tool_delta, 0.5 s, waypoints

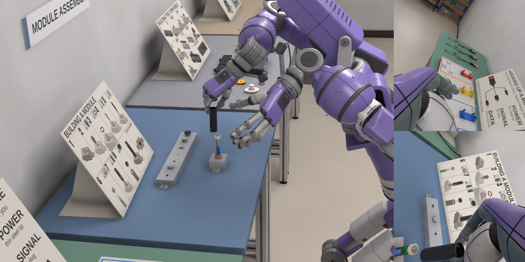R 14 794 1912, -23 91 36, -84 0 -54, 10, tips 15 29 124, 15 62 125, 7 44 63, -10 43 56. L 61 616 1408, -89 43 13, 2 -26 96, 96, tips 15 12 123, 21 -106 124, 4 -106 125, -13 -107 122. Base. Camera 988, -2 41 91, 100 5 0

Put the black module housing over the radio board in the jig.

R521499496500500500490t501511497i501491497m500500500r500500500
